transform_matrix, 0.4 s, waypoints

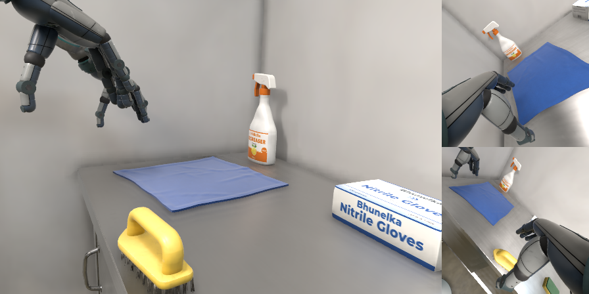R 365 0 233, 0 0 -100, 94 35 0, 93, tips 15 -10 122, 21 103 119, 4 105 123, -13 105 119, -28 101 98. L 457 359 155, 0 0 -100, -94 -35 0, 93, tips 15 10 122, 21 -103 119, 4 -105 123, -13 -106 119, -28 -102 98. Camera 378 -497 276, 35 91 -21, 94 -35 3
right matrix: -0.349 0.937 0.000 0.365 0.937 0.349 0.000 0.000 0.000 0.000 -1.000 0.233; gripper: 0.093; thumb: 0.015 -0.010 0.122; index: 0.021 0.103 0.119; middle: 0.004 0.105 0.123; ring: -0.013 0.105 0.119; little: -0.028 0.101 0.098
left matrix: 0.348 -0.938 0.000 0.457 -0.938 -0.348 0.000 0.359 0.000 0.000 -1.000 0.155; gripper: 0.093; thumb: 0.015 0.010 0.122; index: 0.021 -0.103 0.119; middle: 0.004 -0.105 0.123; ring: -0.013 -0.106 0.119; little: -0.028 -0.102 0.098

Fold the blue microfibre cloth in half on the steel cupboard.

right matrix: -0.349 0.937 -0.001 0.366 0.937 0.349 0.000 0.000 0.001 -0.001 -1.000 0.171
left matrix: 0.348 -0.937 0.000 0.457 -0.937 -0.348 0.000 0.359 0.000 0.000 -1.000 0.092
